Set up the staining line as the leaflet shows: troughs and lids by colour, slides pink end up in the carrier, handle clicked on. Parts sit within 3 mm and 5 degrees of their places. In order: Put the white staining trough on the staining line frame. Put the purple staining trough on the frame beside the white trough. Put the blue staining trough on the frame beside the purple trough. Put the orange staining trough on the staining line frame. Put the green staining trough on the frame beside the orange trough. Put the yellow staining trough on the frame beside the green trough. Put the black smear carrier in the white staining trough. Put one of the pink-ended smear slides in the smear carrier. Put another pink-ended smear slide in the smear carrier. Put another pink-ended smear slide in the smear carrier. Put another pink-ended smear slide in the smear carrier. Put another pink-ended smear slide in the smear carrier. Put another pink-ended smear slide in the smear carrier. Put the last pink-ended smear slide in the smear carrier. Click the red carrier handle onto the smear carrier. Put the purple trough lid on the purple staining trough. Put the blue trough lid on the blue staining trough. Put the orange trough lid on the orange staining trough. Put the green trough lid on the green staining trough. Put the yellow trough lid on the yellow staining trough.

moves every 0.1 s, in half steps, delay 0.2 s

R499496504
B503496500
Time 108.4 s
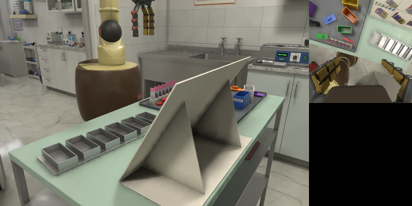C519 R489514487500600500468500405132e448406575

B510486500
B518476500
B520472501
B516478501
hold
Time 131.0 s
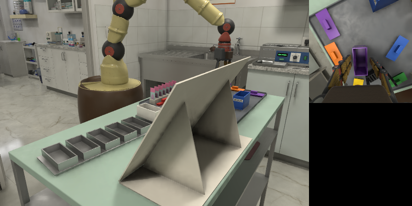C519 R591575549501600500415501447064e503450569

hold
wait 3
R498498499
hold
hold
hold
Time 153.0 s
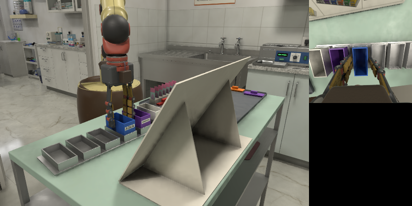C519 R472575425500600500430500429056e455455515

hold
R499496502
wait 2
R499480502
R501464503
R504450506
R514446514500496500508
R535448531500486500500
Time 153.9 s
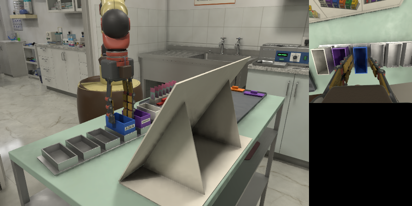C519 R473569425500600500430500429056e455453518

R557456546500476500500
R570468556500468500500
R573480559500464500500
R575488560503462499500
R575494560503462499500
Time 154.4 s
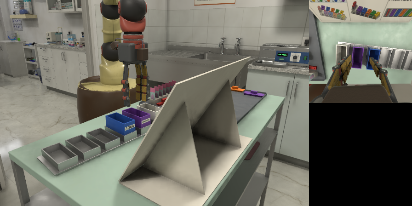C519 R488560437500600499448499415064e459447528

R575496560501462498500
R575496560501462498500
R575494560501462498500
R575496560501462498500
R575494560501462498500
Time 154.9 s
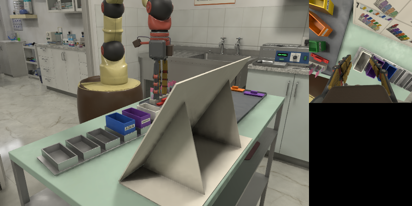C519 R509559452500600500481500402064e466444537

R574496562500462500500
R577496561502464501500
R577496561503464499500
R576498558501462498500
R573500559501462498500
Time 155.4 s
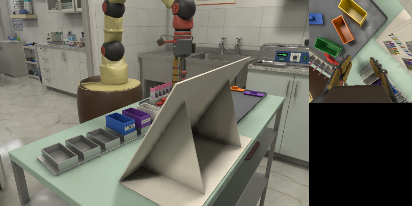C519 R530559468499600500516500401064e473443543

R571504559501466498500
R567510554501470498500
R554516543501480498500
R539520533501488498500
R519520518
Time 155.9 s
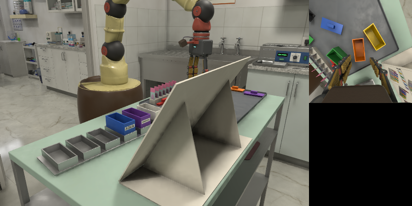C519 R548562482500600500544500410064e480445547

R504516506
R499506502
Re513498490
hold
hold
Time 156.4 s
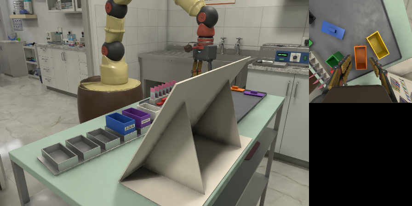C519 R551566484500600500546500411064e483446546

R497504501
R497512501501498498500
R500524500
R500530500
R497530501
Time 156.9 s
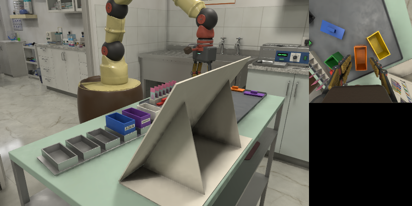C519 R551569484501600501547500412064e484446545

R497524503
R497514503
R499506502
R499500502
hold
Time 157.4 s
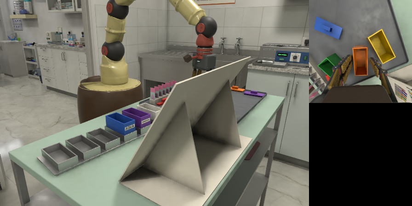C519 R551575484501600501547500412064e486449543

R499496504500500500473
R499496502
hold
hold
hold
hold
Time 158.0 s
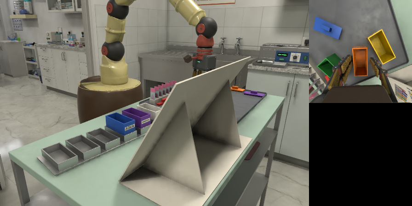C519 R551576484501600501547500412062e486449543

hold
hold
hold
hold
hold
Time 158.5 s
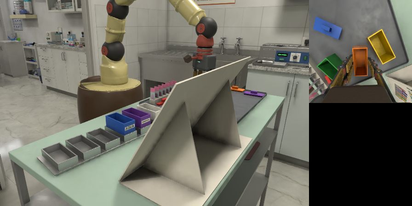C519 R551575484501600501547500412045e486449543

hold
R497482501
R494466500
R479444487501506498500
R461432474501514498500
R443432458501524498500
R432442449500530500500
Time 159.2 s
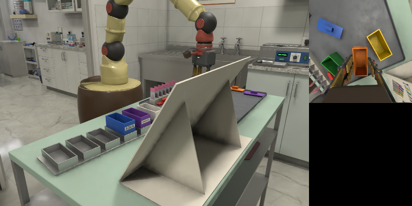C519 R549568482502600501544500410045e480445545

R423456444500532500500
R421464439500534500500
R419472440503534499500
R417478439503534499500
R416486436500534500500
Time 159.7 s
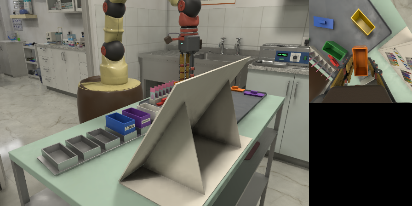C519 R529555467504600501517501401045e470442543

R417490437500532500500
R417492439500532500500
R415494438500534500500
R416496436500534500500
R416498436502532501500
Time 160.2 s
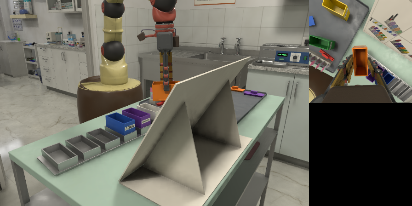C519 R507553449506600502486503401045e462443535

R417496437502532501500
R417496437501534498500
R415498438501534498500
R415500438502534501500
R417504439502534501500
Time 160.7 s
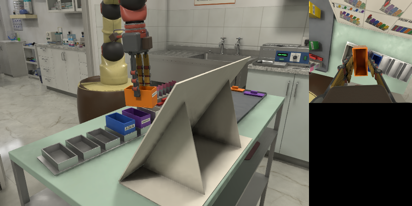C519 R484553431508600502456506411045e455447524

R419512438502532501500
R427524445501526498500
R438536456500520500500
R459542473499512502500
R479542487
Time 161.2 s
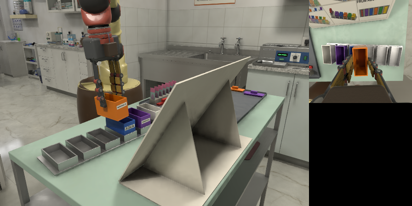C519 R463557414510599503433509427045e448456511

R494530498
R499518504498500499500
R500506504
hold
hold
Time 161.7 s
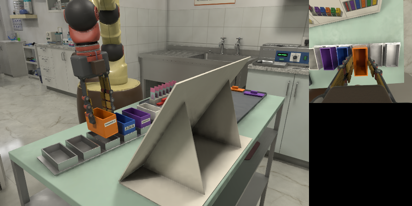C519 R459567411510599503430509429045e447459508

R497502503
R497508503
R497510503
R499506504
R497500503
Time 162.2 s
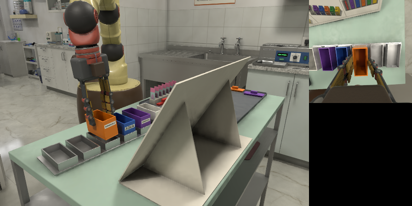C519 R459568411510599503430509429045e447460507

R497498503
R495496502499500502500
R496498505499500504500
R500500504496500509500
R505504504495500513500
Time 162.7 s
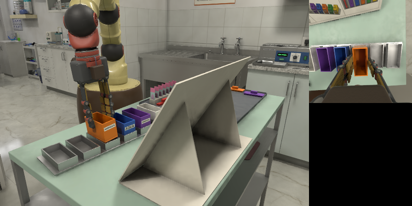C519 R458570412509600502430508429045e447460507

R505510504496500511500
R503514503
R501516503
R499516502500500500500
R499510504
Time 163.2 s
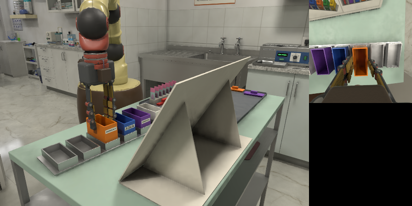C519 R460573412501600500430501429045e450460508

R499504502
hold
hold
R499500502500500500514
R499500502500500500511
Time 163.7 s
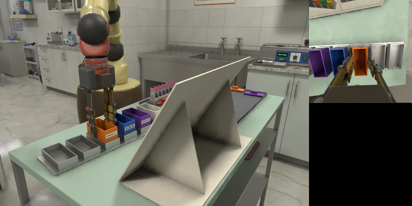C519 R460575412501600500430501429045e450461507

hold
hold
hold
hold
hold
hold
